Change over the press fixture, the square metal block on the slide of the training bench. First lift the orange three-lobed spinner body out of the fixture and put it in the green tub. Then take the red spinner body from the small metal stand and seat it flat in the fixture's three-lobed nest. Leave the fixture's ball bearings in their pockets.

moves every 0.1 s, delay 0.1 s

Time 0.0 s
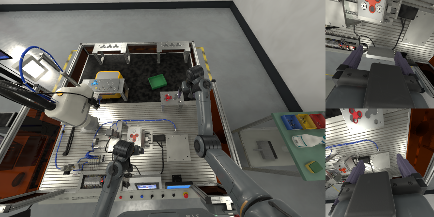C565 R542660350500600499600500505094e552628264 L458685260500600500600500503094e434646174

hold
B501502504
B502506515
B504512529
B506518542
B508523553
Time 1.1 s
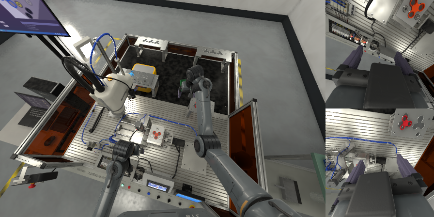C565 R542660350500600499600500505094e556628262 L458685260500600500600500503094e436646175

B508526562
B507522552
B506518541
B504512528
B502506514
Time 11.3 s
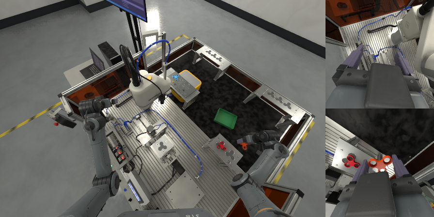C565 R653711280500600498600500495070e595645222 L414655334488582556598500520094e438649223

B514441554
B512445549
B511450545
B510456539
B508463533
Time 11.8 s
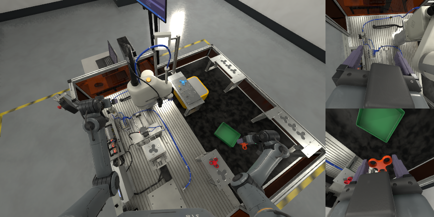C565 R653711280500600498600500495070e595645222 L414655334488582556598500520094e438649223

B506471526
B504480519
B502488511
hold
hold
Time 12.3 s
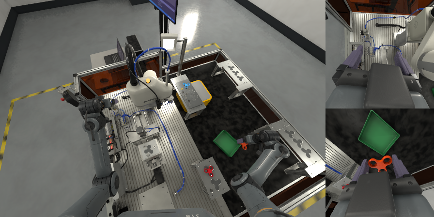C565 R653711280500600498600500495070e595645222 L414655334488582556598500521094e438649223

hold
hold
hold
hold
hold
R500502500 L500502500
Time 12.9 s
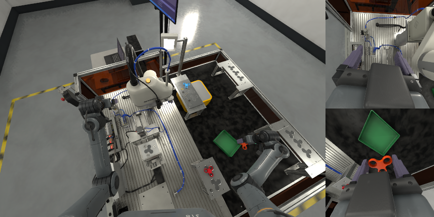C565 R652711280500600498600500495070e595645222 L414655334488582556598500521094e438649223

R500508500e500508500 L500508500e500508500
R500516500e499517501 L500516500e500517500
R500522499e500521500 L500522500e500521500
R500525500e503520497 L500525500e500521498
R500523500e502520498 L500524500e500521498
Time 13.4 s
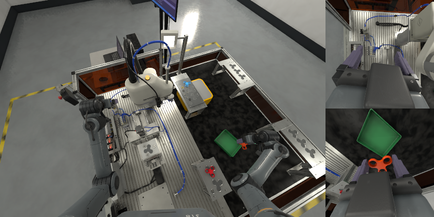C565 R652712280500600498600500495070e595644222 L414656334488582556598500521094e438648223

R500521500e500520499 L500521500e500520500
R500520500e500520500 L500519500e501520500
R500519500e500520500 L500519500e501520500
R501520500e500520500 L500519500e500520500
R500520500e500520500 L500519500e499520500
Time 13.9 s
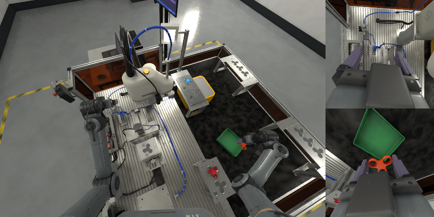C565 R653712280500600498600500495070e596644221 L414656334488582556598500521094e438648222

R499519500e499520500 L500519500e499520500
R500518500e499520500 L500519500e500520501
R500516500e498520502 L499515500e500519502
R500509500e497516503 L500509500e500515503
hold
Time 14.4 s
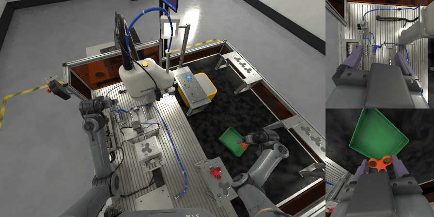C565 R652711280500600498600500495070e595644221 L413655333488582556598500521094e438648223

hold
hold
hold
hold
R500509507
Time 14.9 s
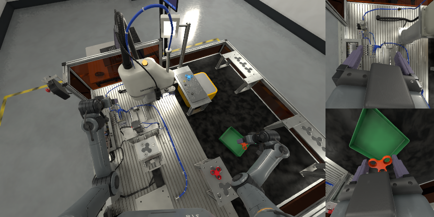C565 R652711280500600498600500495070e595645222 L413654334488582556598500521094e438649223

R500519513
R501529517
R501536518501500500500
R501539513
R501538506501500500500
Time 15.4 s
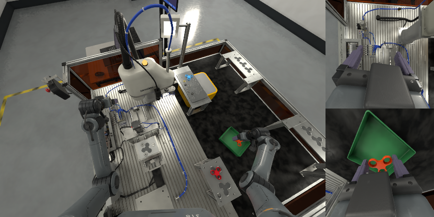C565 R653725288500600498600500495070e603641224 L413655334488582556598500521094e438649223

R500533501
R500526500
R500519501
R500513501
R500507501
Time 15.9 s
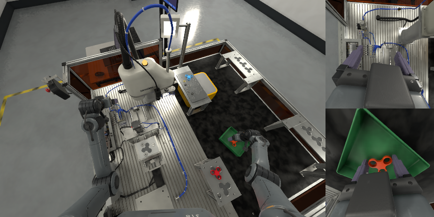C565 R653740289499600499600501495070e608636232 L413655334488582556598500521094e438649223

R500502500500500500514
R499501499500500500512
hold
hold
hold
